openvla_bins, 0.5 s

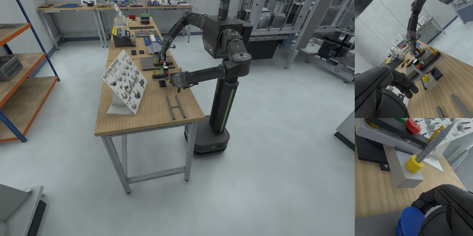R -136 -523 1549, -2 74 68, -60 53 -60, 32, tips 13 17 104, 20 61 105, 5 61 105, -8 36 47, -18 35 43. L 0 -185 981, -9 47 88, 22 87 -44, 52, tips 13 -7 105, 20 -71 106, 6 -72 105, -9 -34 55, -18 -33 50. Base. Camera 1595, 2 -74 -67

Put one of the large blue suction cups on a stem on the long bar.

130 112 113 127 127 126 54 128 128 128 128 128 128 128 128 128 128 128 128 128 128 128 128 128 128 128 128 128 165 128 128 128 128 128 128 128 128 128 128 128 128 128 128 128 128 128 128
